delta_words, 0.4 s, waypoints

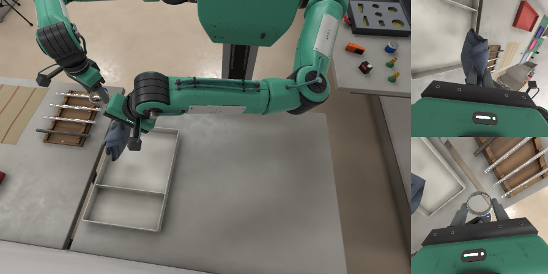R -364 575 463, 0 100 0, -83 0 55, 58. L -253 525 314, -64 76 10, -75 -65 11, 11. Base. Camera 1514, -3 88 47, 100 3 0

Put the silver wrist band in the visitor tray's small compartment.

R right 0 close 4 L left 13 down 7 away 2 tipaway 0 close 5 B500500500
